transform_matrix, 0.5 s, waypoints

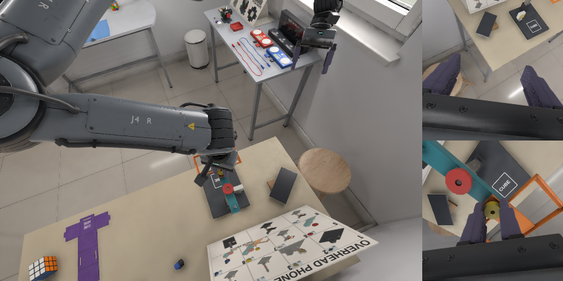R 268 -379 244, 1 0 -100, -98 -20 -1, 24. L 374 82 334, 15 -71 -69, -98 -21 0, 94. Base. Camera 407 -561 818, -34 39 -86, 85 51 -10
right matrix: 0.200 -0.980 0.007 0.268 -0.980 -0.200 -0.001 -0.379 0.002 -0.006 -1.000 0.244; gripper: 0.024
left matrix: 0.140 -0.979 0.151 0.374 -0.672 -0.206 -0.711 0.082 0.727 -0.002 -0.687 0.334; gripper: 0.094
base: 0.000 0.000 0.000

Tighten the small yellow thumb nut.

right matrix: -0.833 -0.553 -0.003 0.269 -0.553 0.833 0.000 -0.377 0.002 0.002 -1.000 0.243; gripper: 0.000
